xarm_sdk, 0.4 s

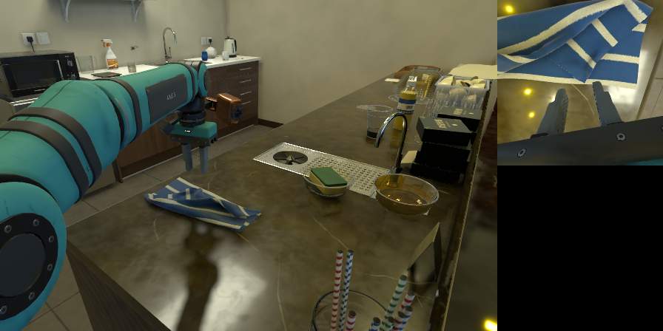R 759 400 80, 0 0 -100, -28 96 0, 34. Camera 286 -139 424, 71 55 -44, 61 -79 0
arm.set_servo_cartesian([758.9, 399.5, 80.3, -179.8, 0.1, -163.5])
arm.set_gripper_position(265)

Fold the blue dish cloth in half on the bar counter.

arm.set_servo_cartesian([758.3, 404.1, 70.6, -180.0, 0.0, -161.8])
